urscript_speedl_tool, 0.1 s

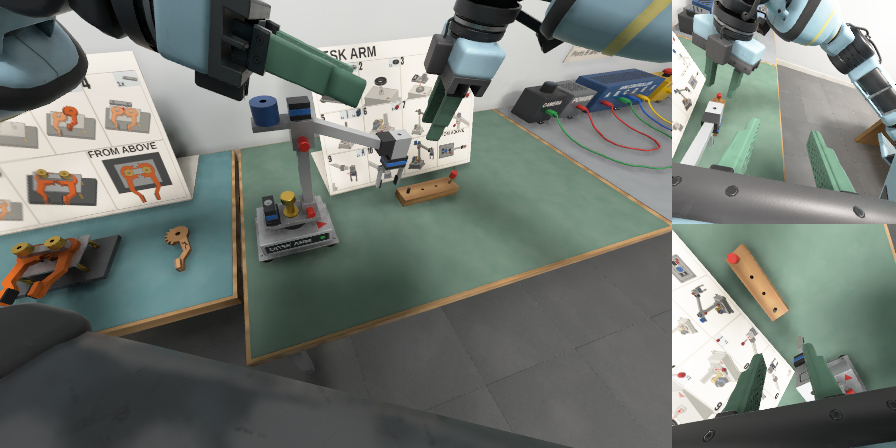R 163 192 366, -7 99 8, -8 7 -99, 41. L 6 78 225, 92 39 4, 11 -16 -98, 53. Base. Head 11 52. Camera 399, 0 79 62, 100 0 0

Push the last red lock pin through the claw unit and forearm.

speedl(in_tool([0.217, -0.119, 0.111, 0.25, -0.38, 1.44]), a=5) # right
rq_move(160) # right
speedl(in_tool([0.000, 0.000, 0.000, 0.00, 0.00, 0.00]), a=5) # left
rq_move(133) # left
set_base([0.000, 0.000, 0.00])
set_head([0.00, 0.00])
